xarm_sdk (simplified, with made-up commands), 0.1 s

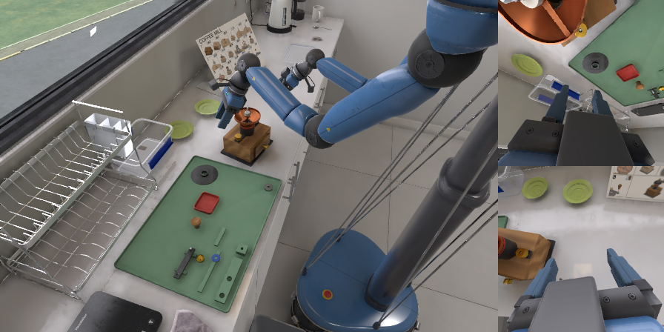R 621 -206 1002, 61 24 -75, 36 -93 0, 94. L 647 149 1063, 31 32 -90, -72 70 -1, 46. Base. Camera 91 845 1737, 37 -59 -71, -84 -54 1
right.set_servo_cartesian([620.8, -205.8, 1002.3, -179.9, -41.2, 20.9])
right.set_gripper_position(850)
left.set_servo_cartesian([647.2, 149.2, 1062.9, -179.7, 26.5, -133.9])
left.set_gripper_position(413)
base.move(0.0, 0.0, 0.0)

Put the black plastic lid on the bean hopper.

right.set_servo_cartesian([621.0, -206.0, 1002.4, -180.0, -41.2, 20.9])
left.set_servo_cartesian([655.1, 184.1, 1034.5, -179.6, 26.9, -134.9])
base.move(0.0, -0.1, 0.0)
